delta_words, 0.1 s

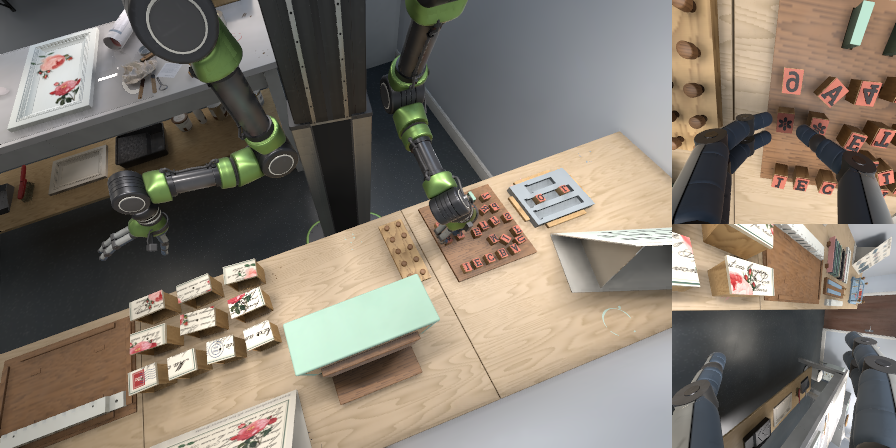R -625 717 306, -67 65 -36, -57 -76 -31, 126, tips 0 -75 146, 12 74 147, -12 74 147. L 274 885 396, -3 100 -1, 92 3 39, 26, tips 0 22 145, 12 -21 147, -12 -21 147. Base. Camera 1799, -9 89 45, 100 10 0

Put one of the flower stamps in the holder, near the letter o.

R right 0i500500500m500500500 L right 2 down 8 near 1t500500500i500501500m500501500
